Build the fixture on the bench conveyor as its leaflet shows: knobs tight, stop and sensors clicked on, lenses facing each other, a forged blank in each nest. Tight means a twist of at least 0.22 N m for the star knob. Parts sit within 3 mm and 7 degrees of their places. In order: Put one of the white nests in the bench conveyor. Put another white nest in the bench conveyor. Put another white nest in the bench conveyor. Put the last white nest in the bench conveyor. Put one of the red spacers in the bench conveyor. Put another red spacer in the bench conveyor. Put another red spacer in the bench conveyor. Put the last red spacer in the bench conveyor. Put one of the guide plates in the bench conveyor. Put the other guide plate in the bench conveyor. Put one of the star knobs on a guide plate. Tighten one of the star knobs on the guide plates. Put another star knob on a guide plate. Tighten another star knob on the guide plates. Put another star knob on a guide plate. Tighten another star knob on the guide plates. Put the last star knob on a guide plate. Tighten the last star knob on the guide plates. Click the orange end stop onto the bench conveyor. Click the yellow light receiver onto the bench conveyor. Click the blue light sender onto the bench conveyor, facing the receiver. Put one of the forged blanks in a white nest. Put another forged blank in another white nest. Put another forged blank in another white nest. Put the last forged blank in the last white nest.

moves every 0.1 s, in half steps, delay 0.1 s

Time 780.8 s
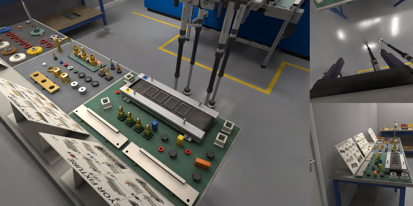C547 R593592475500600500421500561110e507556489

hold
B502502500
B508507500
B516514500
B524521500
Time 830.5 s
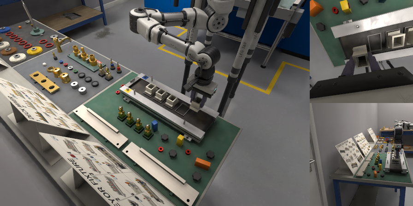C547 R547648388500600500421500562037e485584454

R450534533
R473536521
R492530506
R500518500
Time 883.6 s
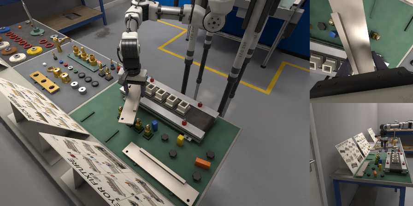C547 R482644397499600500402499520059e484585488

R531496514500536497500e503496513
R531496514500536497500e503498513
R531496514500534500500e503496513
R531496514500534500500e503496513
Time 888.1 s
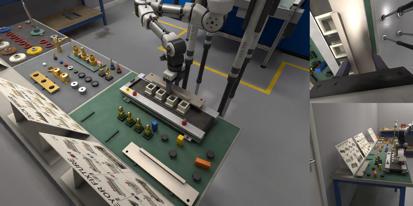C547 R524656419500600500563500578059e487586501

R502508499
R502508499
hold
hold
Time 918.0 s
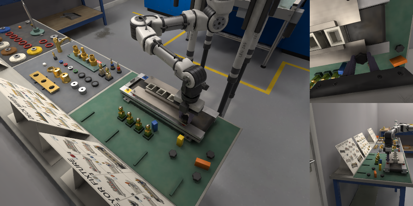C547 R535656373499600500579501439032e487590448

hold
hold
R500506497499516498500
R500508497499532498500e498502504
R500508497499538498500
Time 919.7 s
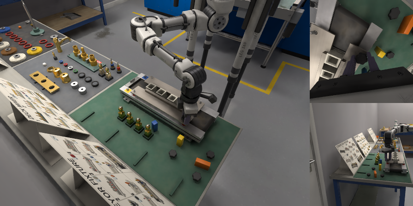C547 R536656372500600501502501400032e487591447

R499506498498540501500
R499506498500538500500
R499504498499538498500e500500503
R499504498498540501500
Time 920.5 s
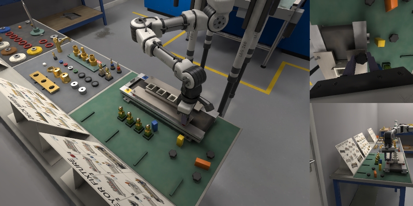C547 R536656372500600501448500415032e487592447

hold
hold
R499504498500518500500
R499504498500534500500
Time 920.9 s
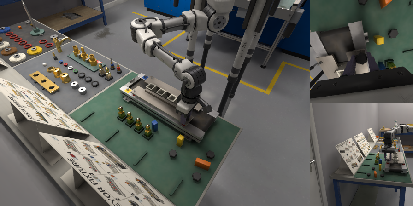C547 R536656372500600500440500420032e487593448

R499504498498538501500e498500504
R497504500498538501500e500500503
R499504498500540500500e498502504
R499504498498540501500e498502504
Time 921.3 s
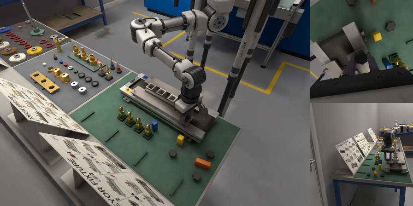C547 R535656372500600500421500438032e487593448

R499506498498538501500e500504500
R499506498500538500500e500504500
R499506498500540500500
R500504500498540501500
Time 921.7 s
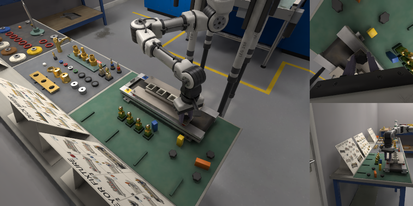C547 R535656372500600500407500463032e487594448

R500504500500538500500
R500506500500538500500
R500504500500540500500
R500504500500540500500
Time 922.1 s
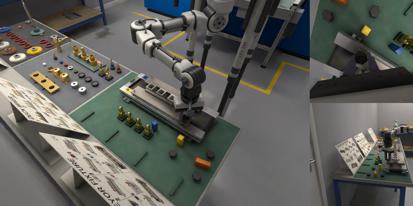C547 R535656371500600500400500490032e487595448

R500504500500538500500e502500499
R500504500500538500500e500498500
R500504500500540500500
R500504500500540500500
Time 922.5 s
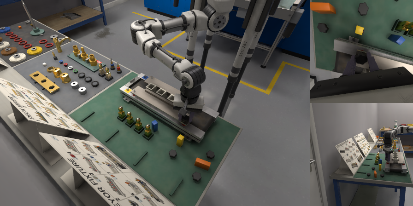C547 R535656371500600500402500519032e487595448

R500504500500538500500
R500504500500538500500
R500504500500538500500
R500504500500536500500
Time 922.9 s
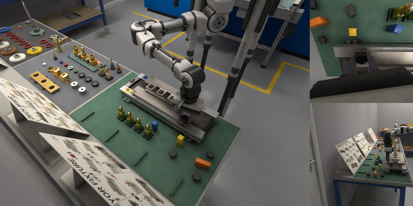C547 R535656371500600500411500546032e487596448

R500504500500524500500
Re499494496
hold
hold
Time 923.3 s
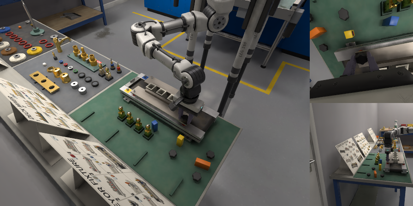C547 R535656371500600500421500561032e487597449

R502504499500516500500
R502504499500532500500
R500504500500540500500
R500504500500540500500e502500499
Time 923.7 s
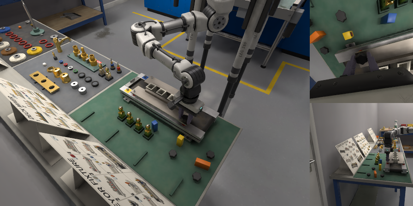C547 R535656371500600500428500570032e487597449

R499504498500540500500e500498500
R499504498500540500500
R499504498500540500500
R500504500500540500500
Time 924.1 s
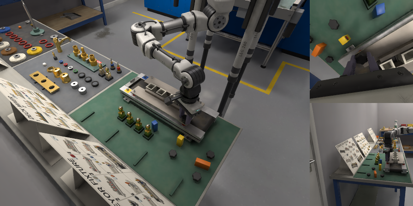C547 R535656372500600500451500587032e487598449

R500504500500542500500
R499504498500542500500
R500504497500540500500e500500497
R500502497500540500500
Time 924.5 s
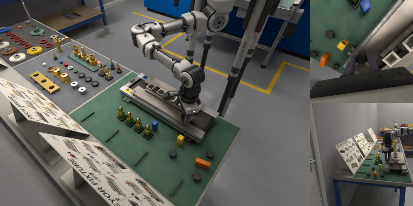C547 R534656372500600500480500598032e487599449

R500502500500540500500
R500502500500540500500
R500502500500540500500
R500502500500540500500
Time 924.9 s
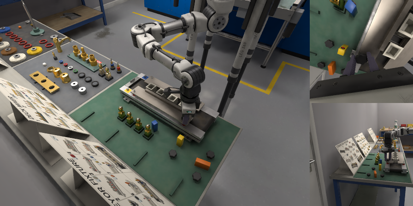C547 R534656372500600500509500600032e487600449

R502502499500540500500e502502499
R502502499500540500500e502500499
R502502499500540500500e502504499
R500502497500538500500e502506499
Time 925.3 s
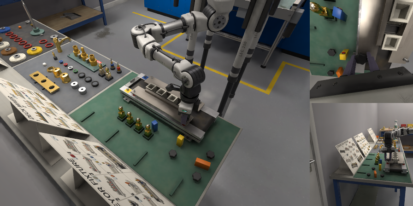C547 R534656372500600500537500593032e487601449

R500502497500524500500
hold
hold
R500502497500500500514
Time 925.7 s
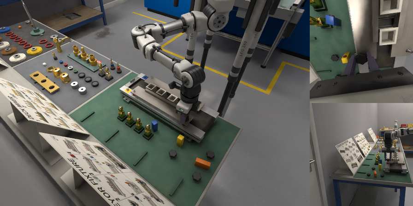C547 R534656372500600500553500585032e487601449

hold
hold
hold
hold
hold
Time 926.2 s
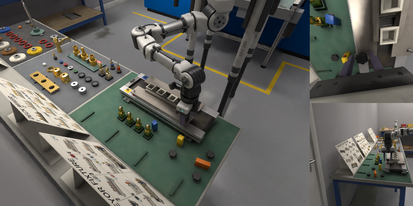C547 R535657372500600500553500585046e488602449

hold
R500498500
R502498499500494500500
R503498500500456500500
R502500499500414500500e497488500
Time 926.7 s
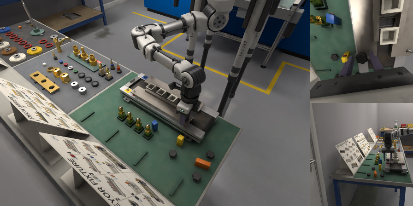C547 R535656372500600500549500587046e488601449

R500500500500394500500e497484500
R500500500500392500500e499486498
R501498502500392500500e499486498
R500500500500392500500e499488498
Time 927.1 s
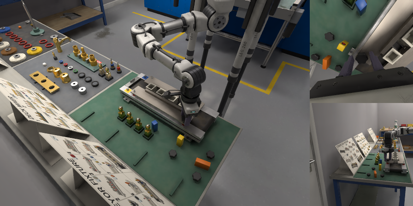C547 R535656372500600500475500597046e487599449

R500500500500392500500e500488497
R500500500500390500500e502488496
R500500500500390500500e500490500
R500500500500392500500e500490497
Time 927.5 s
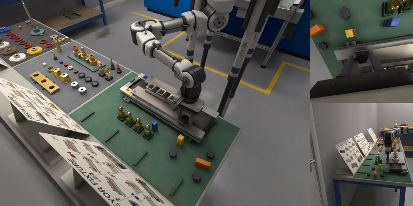C547 R535656372500600500413500549046e487596449

R498500501500392500500e500490497
R500498500500390500500e500492497
R500498500500390500500e500490497
R500500500500392500500e502490496
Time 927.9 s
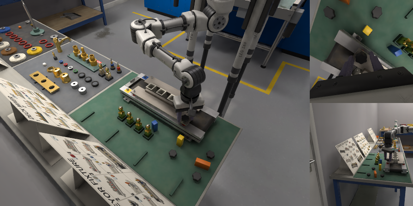C547 R535656372500600500404500471046e487594449

R501502502500392500500e500492500
R501502502500392500500e500494500
R500502500500392500500e498496501
R499498498500390500500e500492497
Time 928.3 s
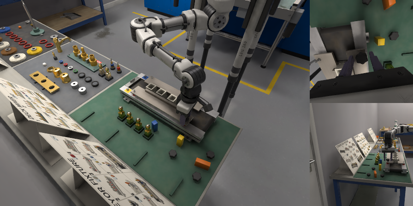C547 R535656372500600500455500411046e487592448

R500500500500390500500e498492501
R500498500498392501500e500492500
R500500500498392501500e500494500
R500500500500392500500e500494500
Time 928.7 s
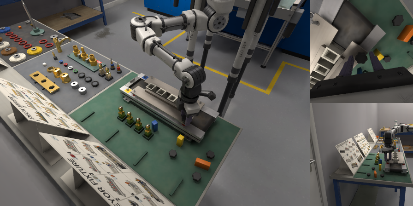C547 R535656372500600500533500406046e487591448

R500502500500390500500e500496500
R500500500500390500500e500494497
R500500500500392500500e500496497
R499498498500400500500e499496498
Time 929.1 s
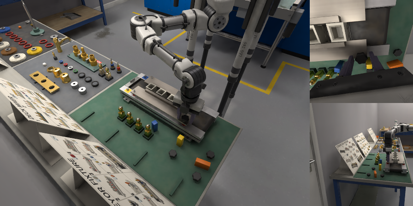C547 R535656372500600500591500459046e487590448

R500498500500436500500e500496500
R500500500500476500500
R500502500
hold
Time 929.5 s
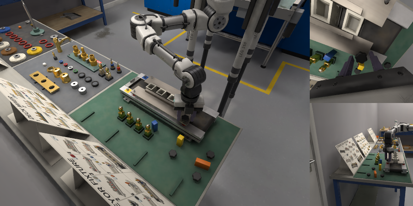C547 R535656372500600500600500496046e487589448

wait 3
R500500500500500500460
R500500500500500500460
R500500500500500500460
hold
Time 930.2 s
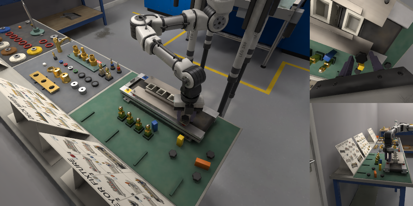C547 R535656372500600500600500496041e487589448

R500500500500500500466
hold
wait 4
R501500502500542500500
R501500502500582500500e500502500
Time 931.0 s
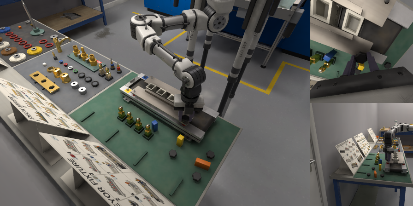C547 R535656372500600500600500493032e487589448

R501500502500600500500e500500500
R503502500500600500500e500504500
R503502500500600500500e500508500
R502502499500602500500e500508500
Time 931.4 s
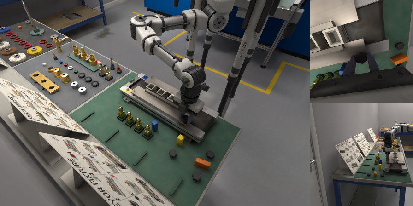C547 R535656372500600500570500428032e487590448

R502502499500602500500e500508500
R502502499500600500500e500506500
R502502499500600500500e500508500
R503502500500602500500e500508500
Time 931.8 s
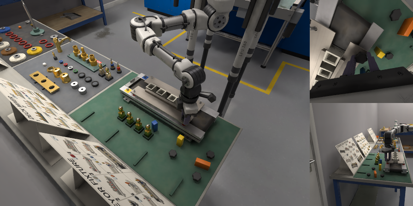C547 R535656372500600500502500400032e487591448

R503502500500602500500e500508500
R502504499500602500500e500508500
R502504499500600500500e500510500
R502504499500594500500e500508500
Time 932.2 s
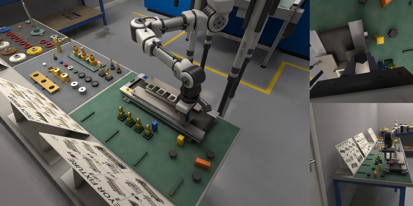C547 R535656372500600500433500426032e487593448

R502504499500560500500
R502504499500522500500
hold
hold
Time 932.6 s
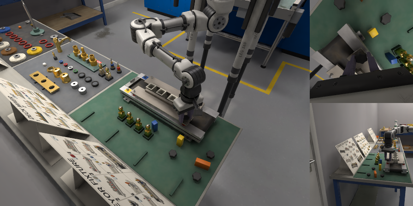C547 R535656372500600500411500454032e487594448

R502504499500542500500
R502504499500582500500
R502504499500598500500e502510499
R502504499500600500500e502508499
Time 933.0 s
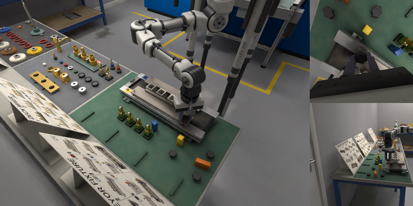C547 R535656372500600500400500490032e487595449

R502504499500602500500e502510499
R502504499500602500500e502512499
R502504499500602500500e502512499
R502504499500602500500e502514499
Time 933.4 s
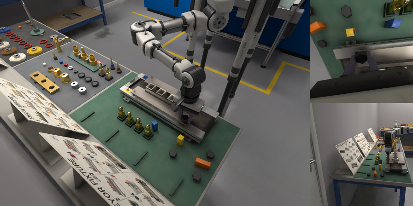C547 R535656372500600500421500561032e487597449

R502504499500600500500e501514502
R499504498500600500500e501514502
R499504498500602500500e501514502
R500504500500602500500e501516502
